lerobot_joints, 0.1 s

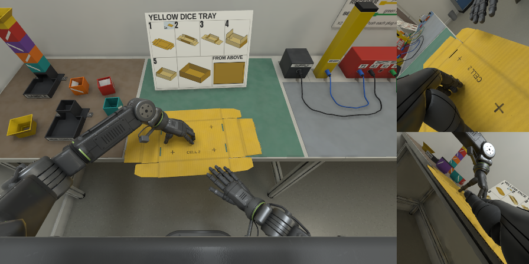R joints -29 40 -33 122 -2 -12 16, 287 -81 791, 34 31 -89, 66 59 46, 25, tips 47 87 63, 22 120 82, 3 128 86, -15 122 82, -34 103 71. L joints 36 31 -54 87 76 -64 -55, 468 71 814, 0 -1 -100, -1 100 -1, 81, tips 13 11 103, 18 -89 104, 3 -89 105, -11 -90 102, -24 -88 86. Torso joints 769. Base. Head 0 57. Camera 119 0 1425, 54 0 -84, 0 -100 0
{"right_j1.pos": -28.6, "right_j2.pos": 39.7, "right_j3.pos": -32.7, "right_j4.pos": 122.0, "right_j5.pos": -2.2, "right_j6.pos": -12.0, "right_j7.pos": 16.4, "right_grip.pos": 31, "right_thumb_x.pos": 46.9, "right_thumb_y.pos": 87.0, "right_thumb_z.pos": 62.6, "right_index_x.pos": 22.2, "right_index_y.pos": 120.1, "right_index_z.pos": 82.3, "right_middle_x.pos": 3.2, "right_middle_y.pos": 128.4, "right_middle_z.pos": 85.7, "right_ring_x.pos": -15.2, "right_ring_y.pos": 121.8, "right_ring_z.pos": 81.9, "right_little_x.pos": -33.8, "right_little_y.pos": 103.0, "right_little_z.pos": 71.5, "left_j1.pos": 36.3, "left_j2.pos": 30.8, "left_j3.pos": -53.9, "left_j4.pos": 86.6, "left_j5.pos": 76.3, "left_j6.pos": -64.4, "left_j7.pos": -55.2, "left_grip.pos": 100, "left_thumb_x.pos": 12.8, "left_thumb_y.pos": 10.8, "left_thumb_z.pos": 103.2, "left_index_x.pos": 17.7, "left_index_y.pos": -89.1, "left_index_z.pos": 104.2, "left_middle_x.pos": 3.1, "left_middle_y.pos": -89.0, "left_middle_z.pos": 105.1, "left_ring_x.pos": -10.6, "left_ring_y.pos": -90.1, "left_ring_z.pos": 102.1, "left_little_x.pos": -23.7, "left_little_y.pos": -87.9, "left_little_z.pos": 85.7, "t1.pos": 768.5, "forward.pos": 0.0, "left.pos": 0.0, "turn_left.pos": 0.0, "pan.pos": 0.0, "tilt.pos": 57.4}

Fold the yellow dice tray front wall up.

{"right_j1.pos": -28.4, "right_j2.pos": 38.6, "right_j3.pos": -35.2, "right_j4.pos": 111.2, "right_j5.pos": -3.7, "right_j6.pos": 2.7, "right_j7.pos": 14.5, "right_grip.pos": 31, "right_thumb_x.pos": 47.2, "right_thumb_y.pos": 86.7, "right_thumb_z.pos": 62.5, "right_index_x.pos": 22.2, "right_index_y.pos": 121.0, "right_index_z.pos": 81.3, "right_middle_x.pos": 3.3, "right_middle_y.pos": 128.4, "right_middle_z.pos": 85.7, "right_ring_x.pos": -15.2, "right_ring_y.pos": 121.8, "right_ring_z.pos": 81.9, "right_little_x.pos": -33.6, "right_little_y.pos": 102.8, "right_little_z.pos": 72.3, "left_j1.pos": 36.6, "left_j2.pos": 30.5, "left_j3.pos": -54.4, "left_j4.pos": 85.9, "left_j5.pos": 75.4, "left_j6.pos": -64.6, "left_j7.pos": -54.7, "left_grip.pos": 100, "left_thumb_x.pos": 12.8, "left_thumb_y.pos": 10.8, "left_thumb_z.pos": 103.4, "left_index_x.pos": 17.7, "left_index_y.pos": -89.1, "left_index_z.pos": 104.2, "left_middle_x.pos": 1.1, "left_middle_y.pos": -85.9, "left_middle_z.pos": 106.2, "left_ring_x.pos": -10.6, "left_ring_y.pos": -90.1, "left_ring_z.pos": 102.1, "left_little_x.pos": -23.7, "left_little_y.pos": -87.9, "left_little_z.pos": 85.7, "t1.pos": 768.1, "forward.pos": 0.1, "left.pos": 0.0, "turn_left.pos": 0.0, "pan.pos": 0.0, "tilt.pos": 57.3}
